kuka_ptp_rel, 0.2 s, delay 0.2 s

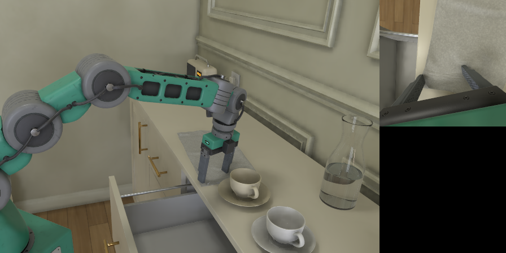R joints 37 46 5 59 -23 71 -79, 580 -312 875, 5 13 -99, 90 -44 -1, 92. Torso joints 458. Camera -287 -602 1418, 84 37 -39, 42 -91 4

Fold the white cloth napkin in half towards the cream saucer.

PTP_REL {A1 0.09, A2 0.84, A3 -0.39, A4 -0.87, A5 -0.56, A6 0.41, A7 0.50}
GRIP(91.9)
